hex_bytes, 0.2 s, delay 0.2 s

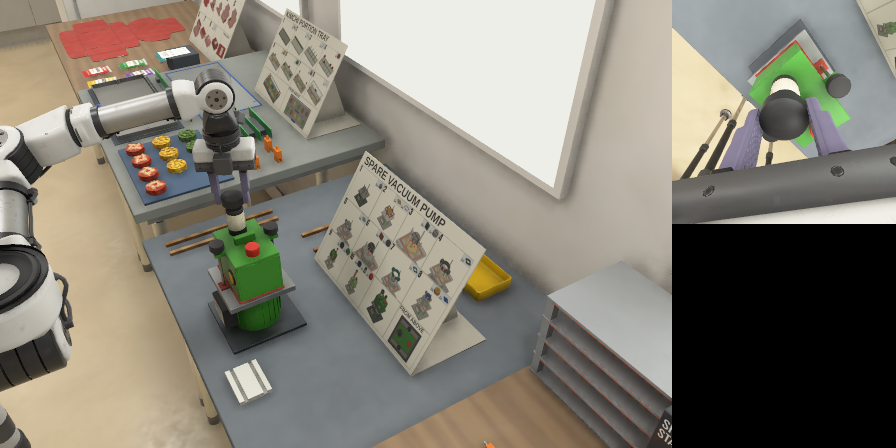R -228 654 971, 0 100 0, 100 0 3, 44. Base. Camera 953, -2 60 80, 100 3 0

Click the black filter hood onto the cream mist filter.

7F7800813800800800B08800800800
